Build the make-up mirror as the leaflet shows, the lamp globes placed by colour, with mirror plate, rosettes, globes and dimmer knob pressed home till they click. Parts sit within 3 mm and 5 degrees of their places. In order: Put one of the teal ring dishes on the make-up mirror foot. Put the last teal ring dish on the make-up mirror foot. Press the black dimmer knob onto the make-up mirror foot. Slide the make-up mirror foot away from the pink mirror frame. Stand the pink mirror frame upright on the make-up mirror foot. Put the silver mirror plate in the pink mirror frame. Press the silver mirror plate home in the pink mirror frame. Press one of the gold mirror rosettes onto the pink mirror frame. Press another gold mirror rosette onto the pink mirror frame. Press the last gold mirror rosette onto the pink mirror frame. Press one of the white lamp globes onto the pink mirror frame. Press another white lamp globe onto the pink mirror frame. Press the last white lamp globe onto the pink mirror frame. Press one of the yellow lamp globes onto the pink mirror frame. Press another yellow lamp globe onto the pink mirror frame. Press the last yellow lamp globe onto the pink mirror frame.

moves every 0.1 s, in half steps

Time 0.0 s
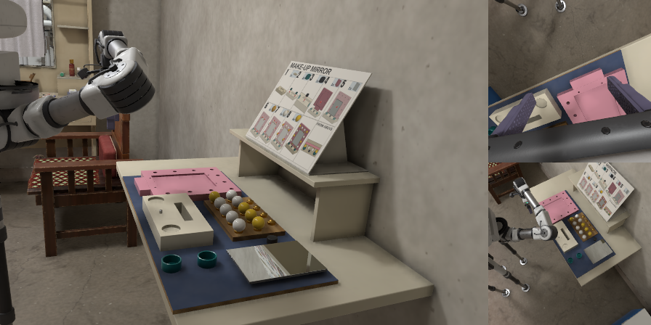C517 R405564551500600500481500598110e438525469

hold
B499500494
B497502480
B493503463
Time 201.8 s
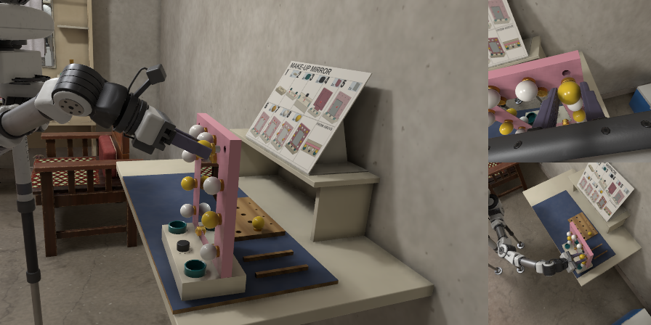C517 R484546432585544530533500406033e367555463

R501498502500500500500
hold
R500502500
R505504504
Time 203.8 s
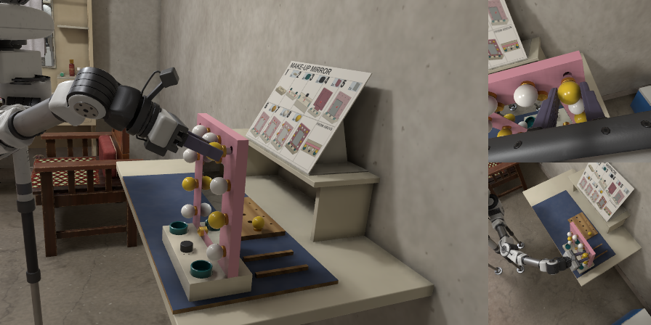C517 R489547433585544530533500406033e371555464

hold
R491496494500496500500
R484494489500490500500
R488496491
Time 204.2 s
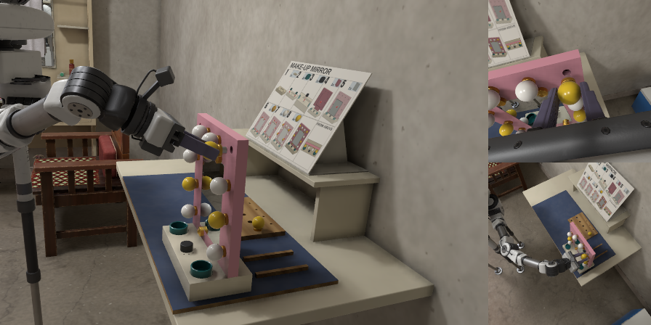C517 R487546432584544534537500407033e372554464

hold
hold
R511500504
R520502507
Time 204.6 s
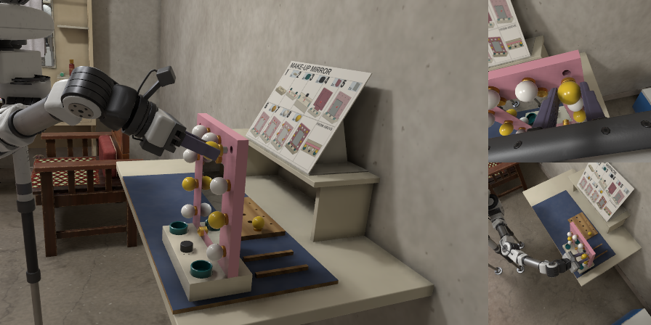C517 R489546432583544534538500407033e373553465

R522502509
R516502505
R514500505
R514500505
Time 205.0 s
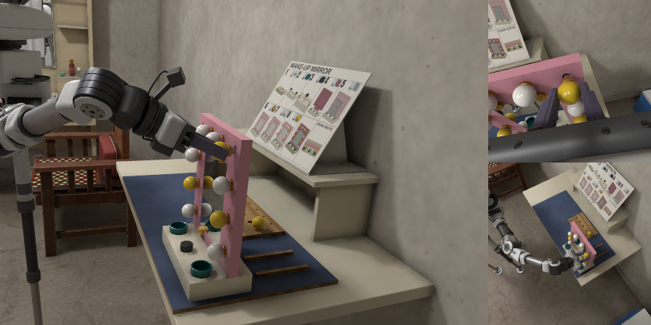C517 R492546434583544534538500407033e376552466

R514502505
R515502506
R515502506
R512502506
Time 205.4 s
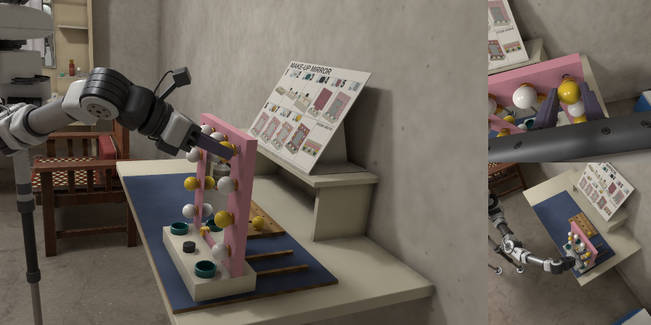C517 R494546434584544533537500407033e378552467

hold
hold
R494502502
R487502500
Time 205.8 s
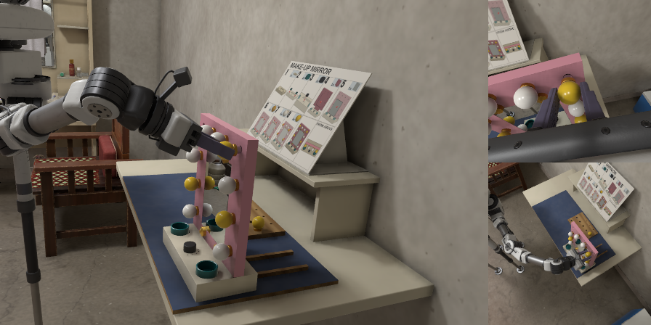C517 R494546434584544533537500407033e378552467

R489502498
hold
hold
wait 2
R491498492500494500500
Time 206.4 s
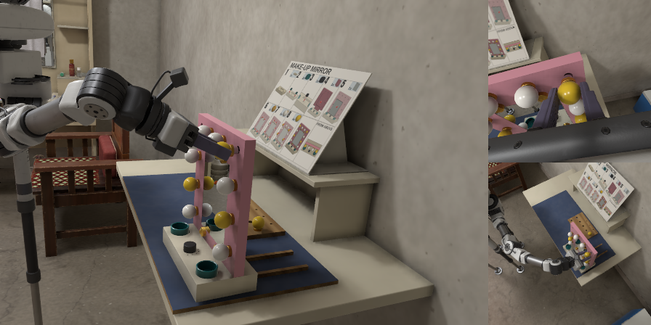C517 R493546434583544534538500407033e377552466

R485498486500490500500
R487498490
hold
hold
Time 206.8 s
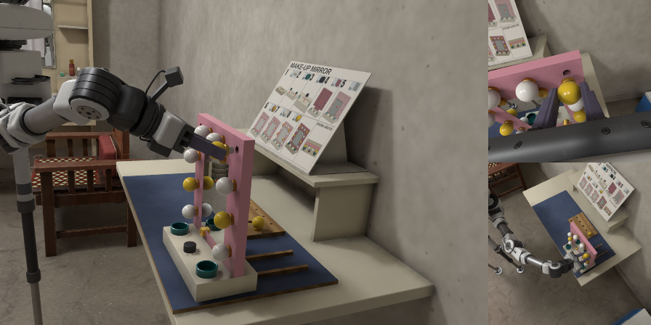C517 R490546432582544537542500409033e379551467

hold
R507502502
R512502506
R515502506
R515502506
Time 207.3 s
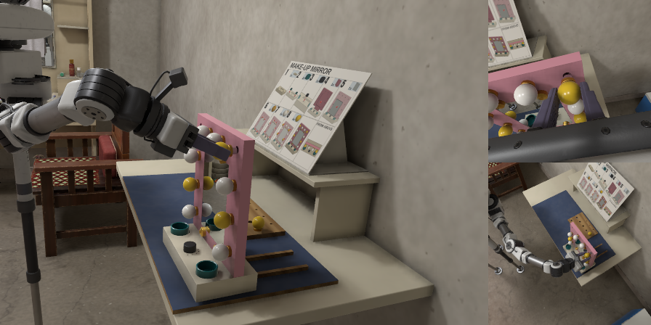C517 R492546433582544537541500409033e380550468

R515500506
R512500506
R512500506
R515500506
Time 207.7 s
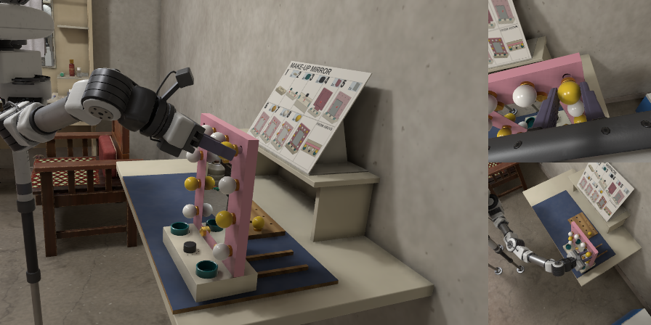C517 R495546434582544537541500409033e382550469

R516502508
R512502506
R505502504
R500500500
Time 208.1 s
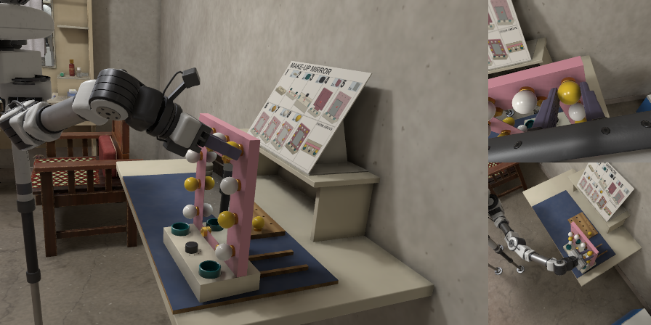C517 R497546435582544537541500409033e384549470

R493502498
R486502495
R488502494
hold
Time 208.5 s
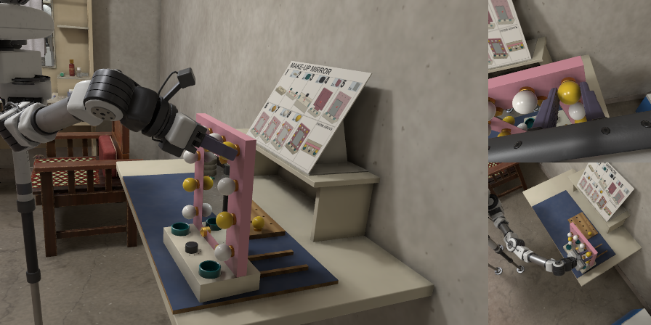C517 R495546434582543537541500409033e382550469

hold
hold
R505500504
R512500506
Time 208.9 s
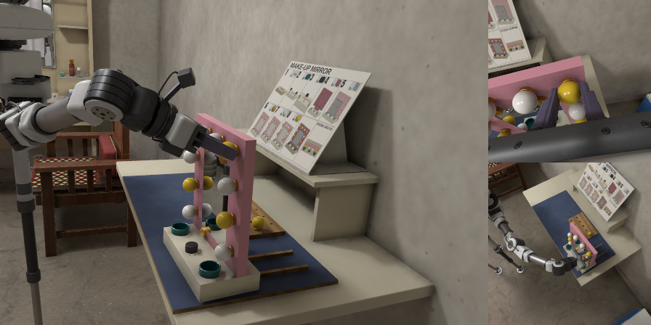C517 R496546435582544537541500409033e383550469

R516500508
R513500508
R512500506
R509500506
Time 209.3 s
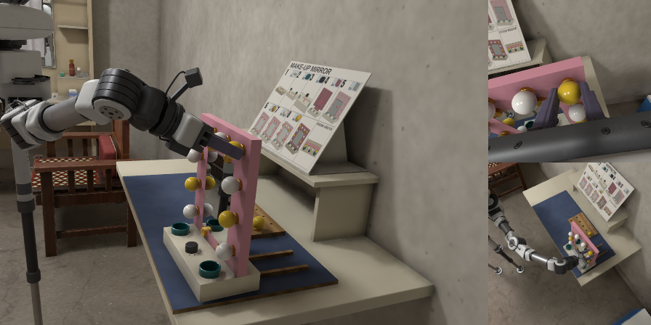C517 R498546436582544537541500409033e385549470

hold
hold
R496502498
R489502496
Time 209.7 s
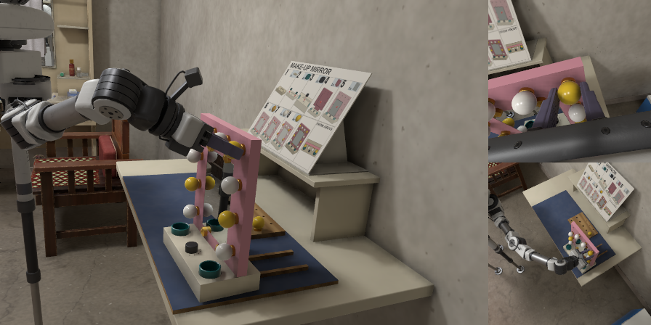C517 R498546435582544537542500409033e385549471

R489500496
R494500499
hold
hold
R500500500
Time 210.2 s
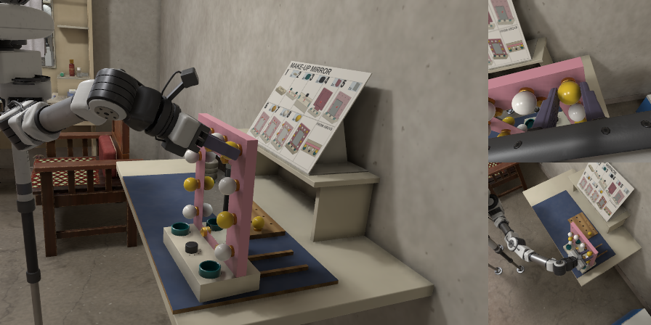C517 R496546435582544537542500409033e384549470

hold
hold
hold
R500500500
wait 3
R500500500500500500514
R500500500500500500509
hold
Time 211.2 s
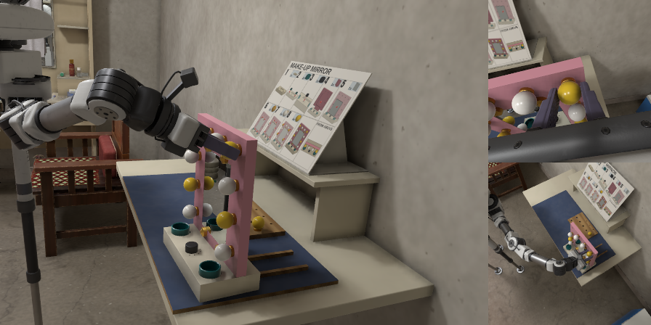C517 R496546435582544538542500409041e384549470

hold
hold
hold
hold
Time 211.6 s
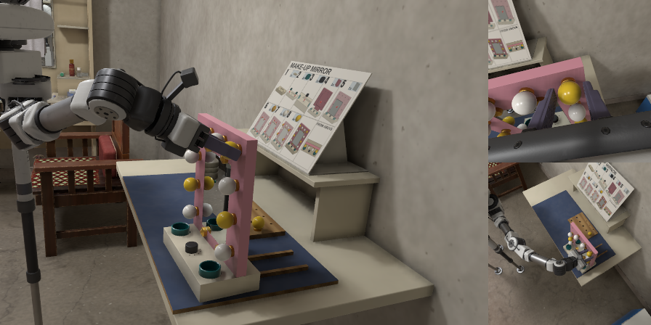C517 R496546435582544537542500409042e384549470

R485500494497500500500
R464502485491500502500
R437512482478500504500
R417524490460498510500
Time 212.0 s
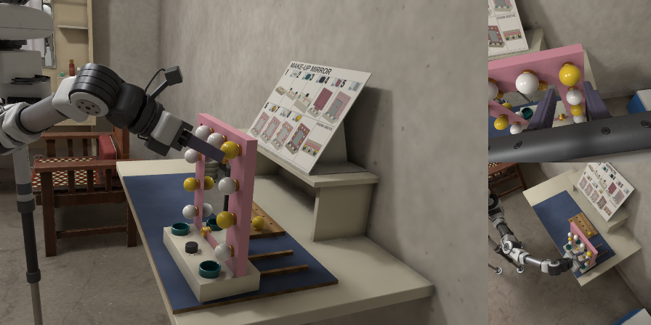C517 R487548432581550532542490410042e376551466

R405538506447496512500
R400550530442494516500
R408556554440490517500
R425552576443486518500
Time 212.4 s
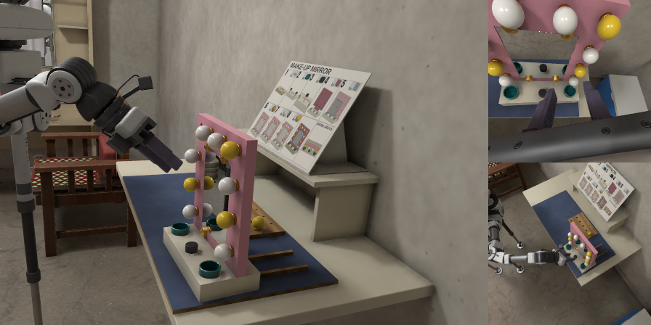C517 R467558440573567510549459423042e348554460

R444548592448482517500
R458544601452478516500
R469542608458476517500
R474540612462476516500
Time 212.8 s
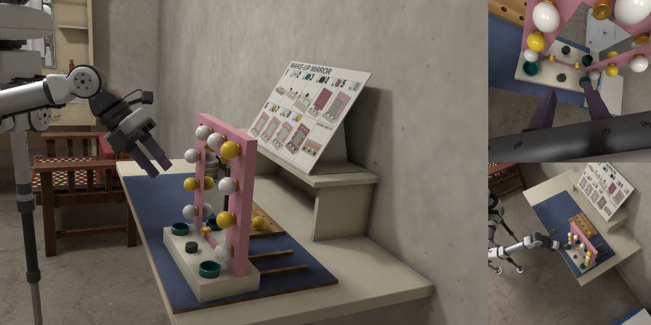C517 R459568462564576496564443449042e335550460

R481542612462476516500
R490542610462474516500
R507542610462472519500
R526546605461472522500
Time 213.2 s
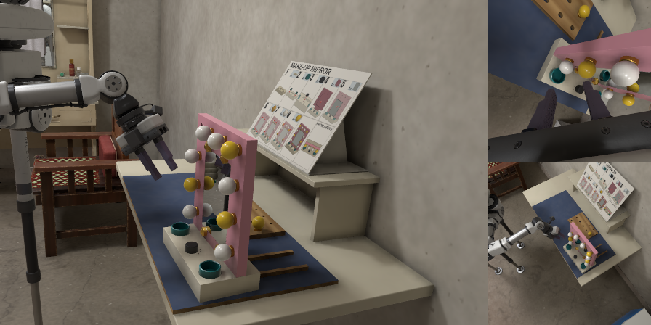C517 R458577485556581485579442479042e339542461

R548548591461472524500
R570550570460472527500
R589546548464474529500
R604540529468478527500
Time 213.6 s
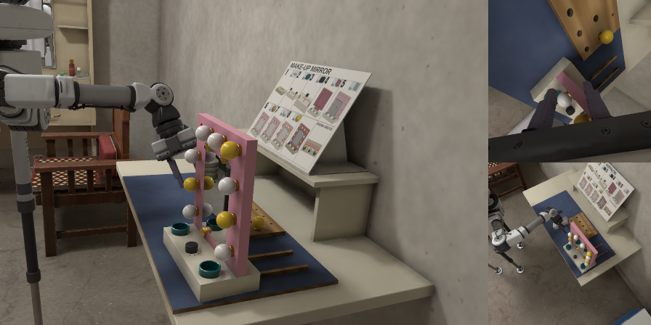C517 R474587498543585472590458510042e367532467

R612534516470482527500
R614532509472482526500
R615532506475484526500
R611534502478484527500
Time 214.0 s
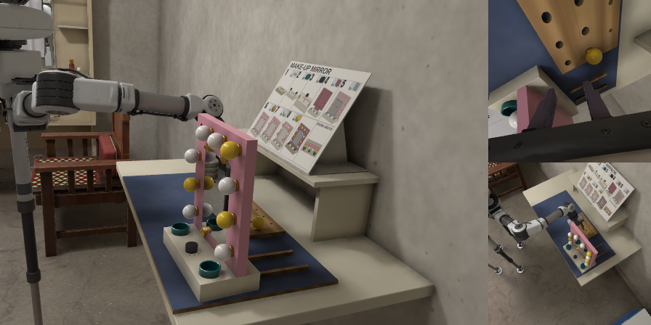C517 R498594500530586459594480528042e397532482

R600536500479484526500
R583540498481486522500
R562538496488490517500
R540534493493494510500
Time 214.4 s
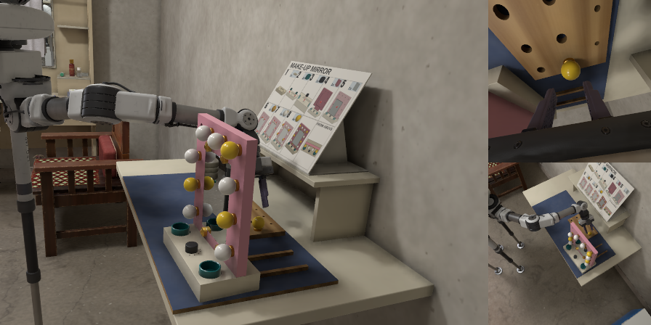C517 R514602500521585452593498537042e416540499

R520526493496496505500
hold
R502504499
hold
hold
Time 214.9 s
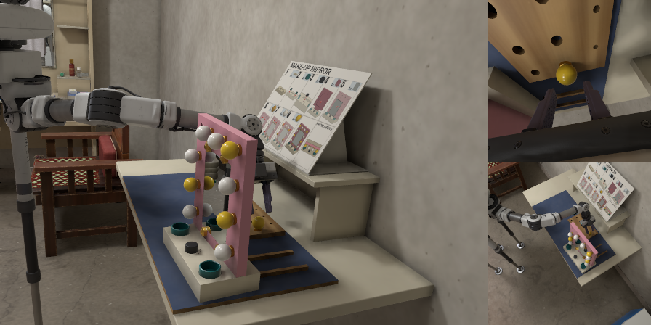C517 R516604499521585451592500539042e418543502

R500520500
R500538500
R497544500
R497534500500500500483
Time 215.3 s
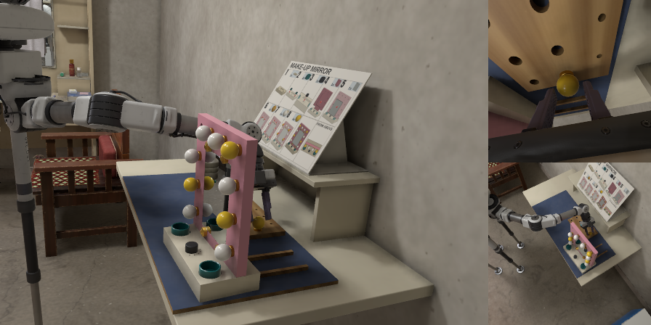C517 R516610499521585451592500539042e419546502

R499520498
hold
R500500500
hold
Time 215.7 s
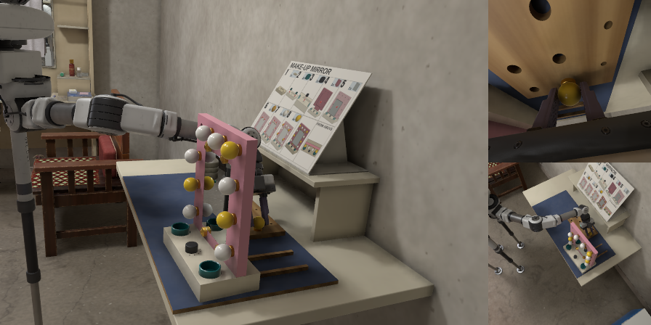C517 R516613499520585451592500539033e419547502

hold
R500496500
R500476500499502498500
R496454501502504496500
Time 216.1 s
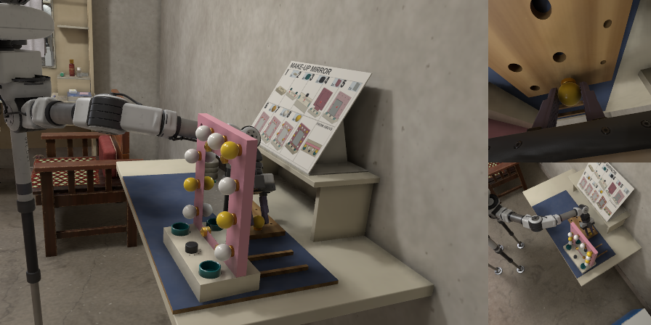C517 R516612499520585451592500539033e418546502

R482432503511514484500
R463418508521524474500e448456444
R440412513526530468500e428454427
R423416518529532466500e412452423
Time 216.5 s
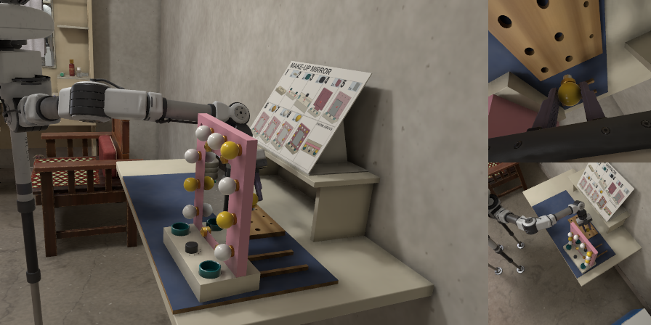C517 R508595501528586458595480523033e409537491

R412424519530534467500
R406432515533534470500
R405436506536532471500
R406436501537532472500
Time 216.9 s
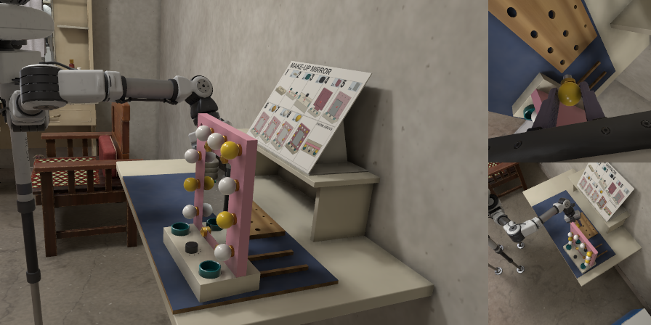C517 R489579504540586469589456493033e387529477

R410434490539530476500
R413434478542528476500
R419436458544526475500e374534449
R426438441545524476500e376552455
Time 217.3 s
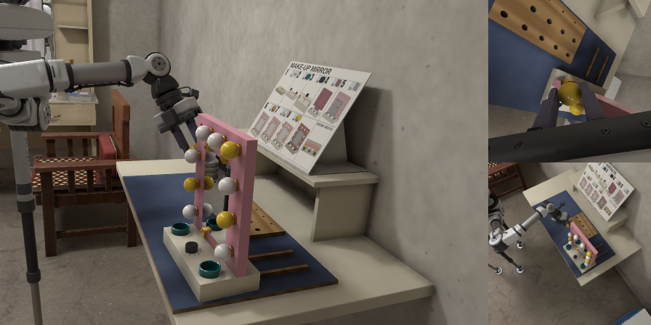C517 R471565499552584484575446462033e362531466

R441442432552524476500
R457446430556522475500
R477452432560522477500
R492460439561520482500
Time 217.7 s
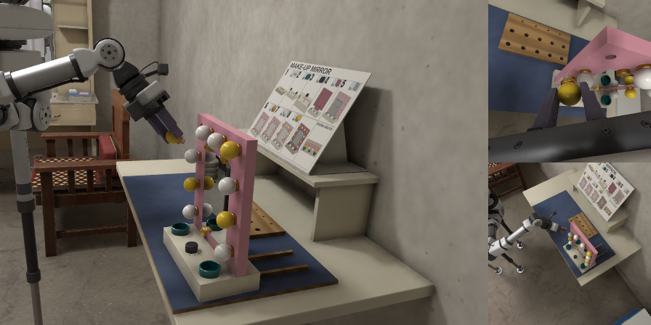C517 R461554485565575507557457431033e343545461

R507468452562516483500
R516474465561514484500
R527480482554512489500
R530484497545508494500
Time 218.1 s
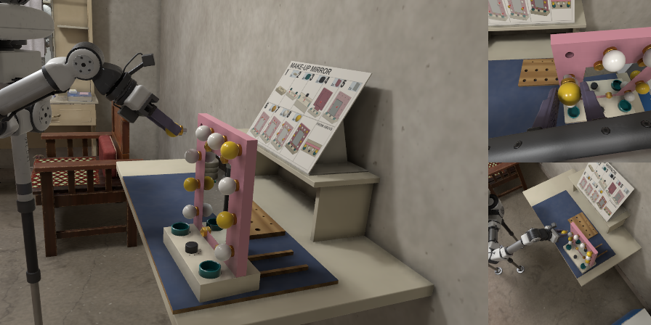C517 R464548477574560529546486412033e342558459

R530490507532504496500
R526494511519502498500
R516498508507502500500
hold
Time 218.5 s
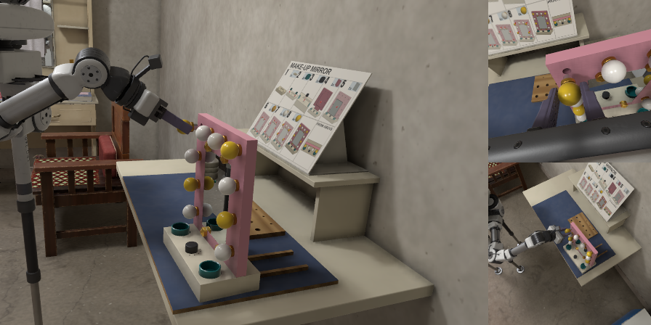C517 R469546479576554537543500410033e347561460

hold
hold
R504502502
R510502503
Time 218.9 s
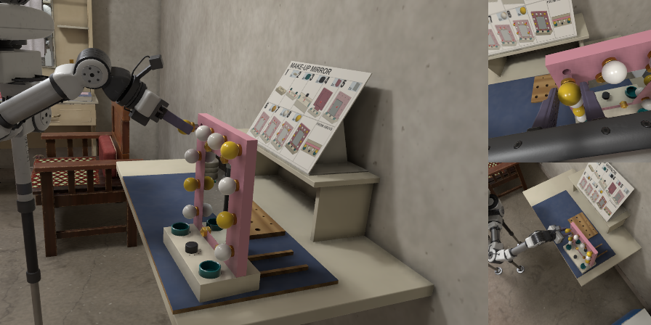C517 R470547479576554537543500410033e347561460

R511500504
R507500502
R503500500
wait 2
R503498500
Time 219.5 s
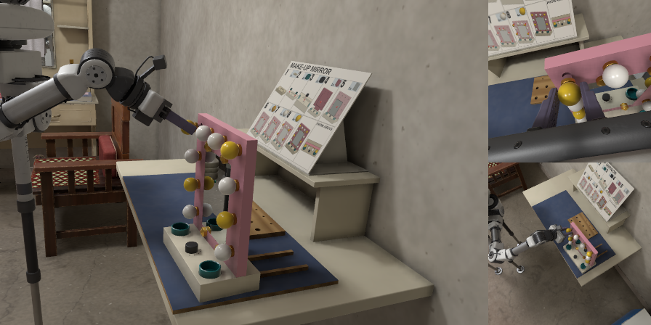C517 R471547480576554536543500410033e348561460

R505498504
R506500505
R509500506
R510500507
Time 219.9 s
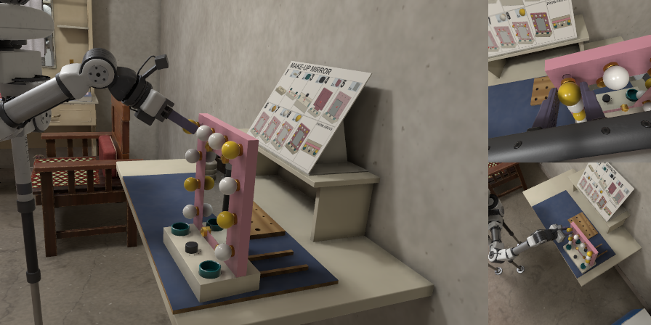C517 R472546480576553536543500410033e350560460

R512502506
R512502506
R513500508
R512500506
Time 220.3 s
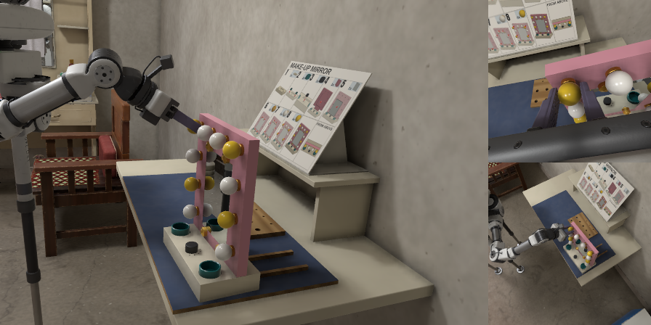C517 R475546481576553536543500410033e352560460

R509500506
hold
hold
R496502498
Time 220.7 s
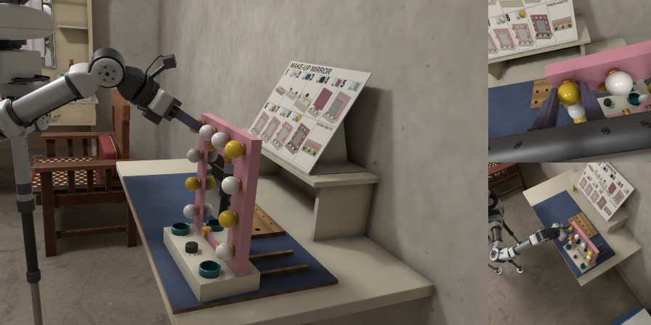C517 R476546482576554537543500410033e353559460

R488502494
R488502494
hold
hold
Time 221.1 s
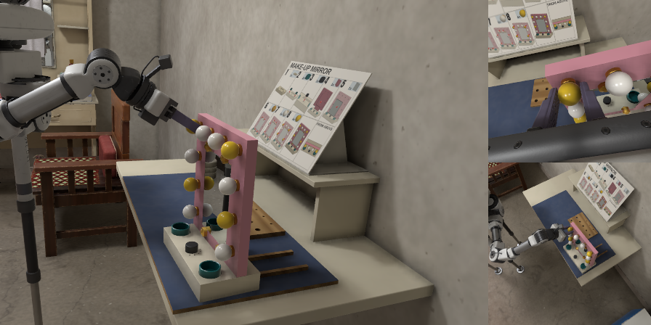C517 R474546481576553537543500410033e351560460

hold
R500500500500500500515
R500500500500500500509
hold
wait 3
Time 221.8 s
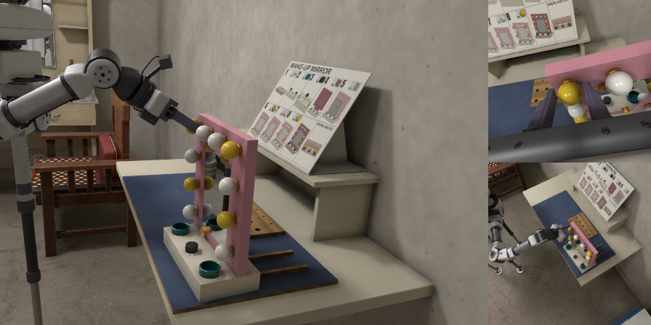C517 R474546481576553537543500410042e351560460

R488500494
R465500484
R441490472500500500525
R425474464
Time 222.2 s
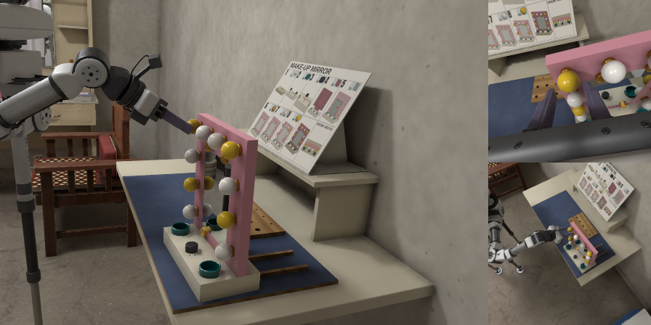C517 R467546478576553536543500410042e345561459

R424464462
R430464467
R444470472
R459478478
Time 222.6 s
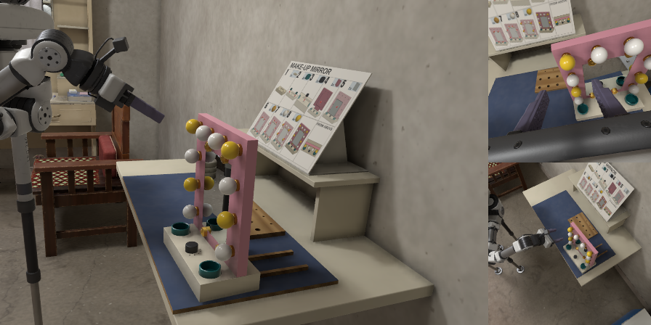C517 R453538471576553536543500410067e336560460

R475488486
hold
R499500498
hold
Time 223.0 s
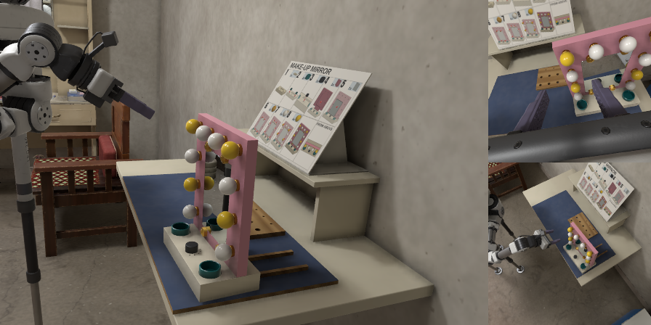C517 R449537469576553537543500410067e334560460

hold
hold
hold
hold
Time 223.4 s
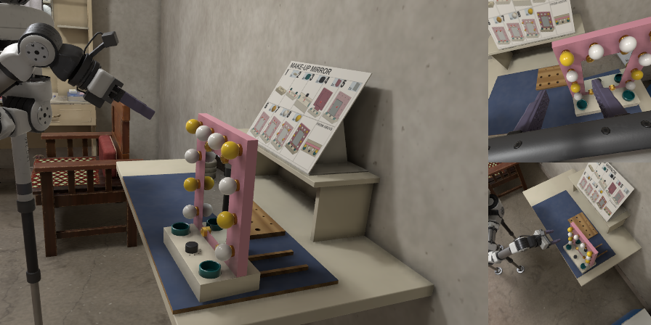C517 R449537469576554537543500410067e334560460

hold
hold
hold
hold
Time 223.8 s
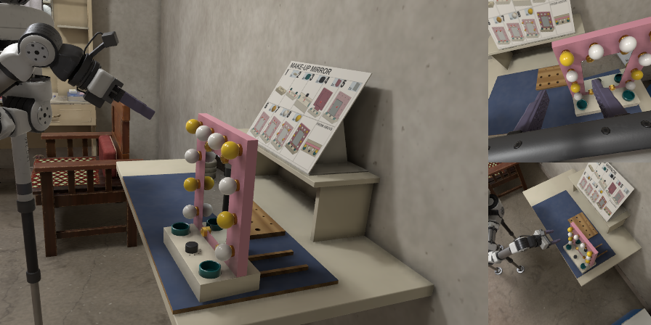C517 R449537469576554537543500410067e334560460

done
